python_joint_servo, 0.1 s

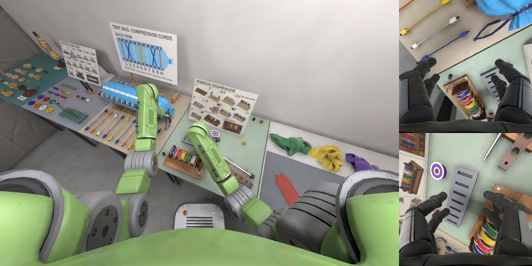R joints -33 -8 34 86 27 -127 -103, 476 -32 120, 30 -16 -94, -95 5 -32, 67, tips 18 -42 147, 18 42 147, -18 42 147, -18 -41 146. L joints 4 9 48 54 126 135 -108, 585 244 169, 7 5 -100, 60 -80 0, 110, tips 18 63 147, 18 -63 147, -18 -62 147, -18 63 147. Torso joints 808. Base. Head 0 57. Camera 103 1 821, 54 0 -84, 0 -100 0
right.servo_j([-0.576, -0.142, 0.601, 1.508, 0.478, -2.225, -1.795])
right.gripper.move(0.067)
right.move_thumb(0.018, -0.042, 0.147)
right.move_index(0.018, 0.042, 0.147)
right.move_middle(-0.018, 0.042, 0.147)
right.move_ring(-0.018, -0.041, 0.146)
left.servo_j([0.067, 0.164, 0.829, 0.941, 2.207, 2.360, -1.888])
left.gripper.move(0.110)
left.move_thumb(0.018, 0.063, 0.147)
left.move_index(0.018, -0.063, 0.147)
left.move_middle(-0.018, -0.062, 0.147)
left.move_ring(-0.018, 0.063, 0.147)
torso.move(0.808)
base.move(0.000, 0.000, 0.000)
head.move(0.001, 0.999)

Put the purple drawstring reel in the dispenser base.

right.servo_j([-0.591, -0.101, 0.543, 1.496, 0.321, -2.150, -1.947])
right.gripper.move(0.068)
head.move(-0.001, 0.999)
